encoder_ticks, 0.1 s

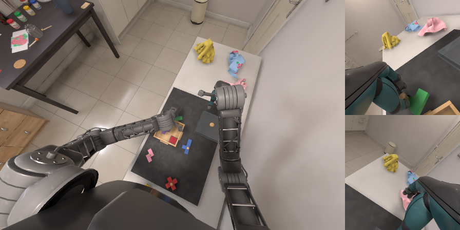R joints 27 2 -31 113 -3 -103 30, 527 -54 311, 0 0 -100, 100 0 0, 96, tips 15 -12 123, 21 106 124, 4 106 125, -13 107 122. L joints 7 29 -47 116 -8 -74 56, 435 98 105, 6 0 -100, -100 -1 -6, 7, tips 15 -35 124, 23 -57 126, 6 -56 125, -10 -42 57. Torso joints 449. Camera 207 21 824, 28 13 -95, 41 -91 0
2356,2076,1697,3331,2014,877,2391,96,15,-12,123,21,106,124,4,106,125,-13,107,122,2126,2374,1511,3369,1955,1204,2682,7,15,-35,124,23,-57,126,6,-56,125,-10,-42,57,449

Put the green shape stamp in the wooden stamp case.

2357,2076,1697,3330,2014,877,2391,96,15,-12,123,21,106,124,4,106,125,-13,107,122,2075,2460,1516,3449,1992,1250,2652,0,16,-42,122,23,-54,125,6,-53,124,-10,-43,57,449
